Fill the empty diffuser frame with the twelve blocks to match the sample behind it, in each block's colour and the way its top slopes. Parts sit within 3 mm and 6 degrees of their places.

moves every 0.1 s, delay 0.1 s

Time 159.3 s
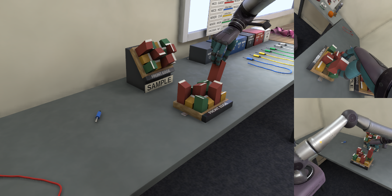C528 R575580479481598501427486433033t515523624i524571625m506571625r490542556l478542551e598498420

hold
R500499499501498502500
R500501499502496503500
R500510499
R499521499
R498532499
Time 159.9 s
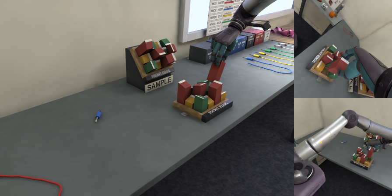C528 R575583479478598501430485430033t515523624i524571625m506571625r490542556l478542551e598500421

R498537499
R498533498
R499525498
R499516498
R500510498
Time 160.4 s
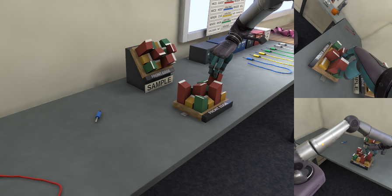C528 R574595479478598501430485430033t515523624i524571625m506571625r490542556l478542551e597507424

R502505497t501516497m500492497r500501499
R504502497500500499500
R503500501498500496500
R500500506495500492500
R495501505496500489500
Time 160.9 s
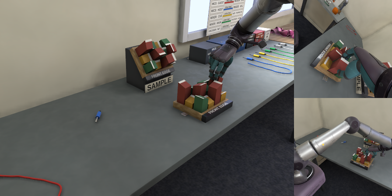C528 R575597480481598500429486431033t515522624i524571625m506570625r490543556l478542551e597509424

R491502502499500488500
R489502497502500487500
R489501496504500488500
R491502496
R493502497502500497500
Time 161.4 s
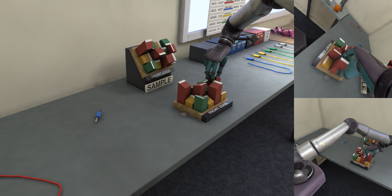C528 R572599480497600500428498431033t515522624i524571625m506570624r490543556l478542551e590510422

R496505498e501502501
R498506499
R499505499t501517496i500492499
hold
R500500499500500501500
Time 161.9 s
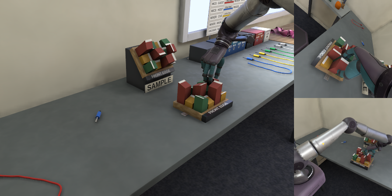C528 R570601480498600501428500431033t515522624i524571626m506570625r490543556l478542551e590511422

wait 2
R500500499t501513497i499494498m500494498
Rt500504499i500498499m500498499
Rt500499500i500501500m500501500
R501498499t500497500i500503500m500503500
R501491498t500495500i500505500m500505500
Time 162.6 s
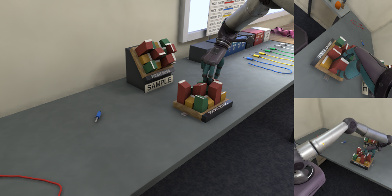C528 R570601480498600501428499431036t515520624i525571625m507571625r490543556l478542551e591511422

R501482498t500487500i500515500m500514500r500498504l501498502
R501470498t500489500i500512500m500511500r500499504l500499503
R501461498t500493500i499507500r500498507l501498506
R501454496l500499504
R500448494r500500504
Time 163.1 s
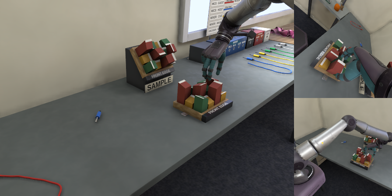C528 R570591479497600501428499431061t515509624i524585625m507584625r490541561l479540556e590504420

R500447489r500500502l500500502
R500448485r500500502
R501457483r500500502l500500502
R501466484r500500502
R500479487
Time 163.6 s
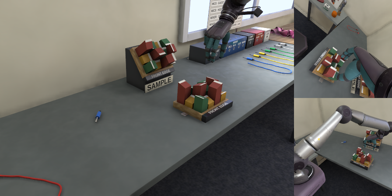C528 R570571475497600501428499431061t515508624i524585626m507584625r490541565l478539559e590490412

R500487491
hold
hold
hold
hold
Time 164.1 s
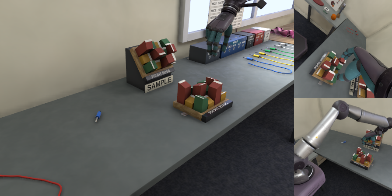C528 R570567472498600501428499431061t515508624i524585626m507584625r490541566l478539559e589487410

hold
hold
hold
hold
hold
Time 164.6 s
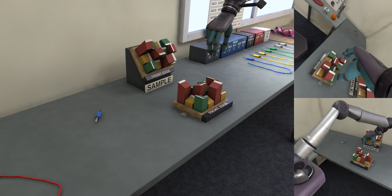C528 R570567472498600501428499431061t515508624i524585626m507584625r490541566l478539559e589487410

hold
hold
hold
hold
hold
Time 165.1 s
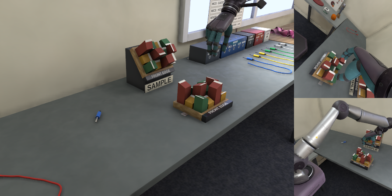C528 R570567472498600501428499431061t515508624i524585626m507584625r490541566l478539559e589487410

done
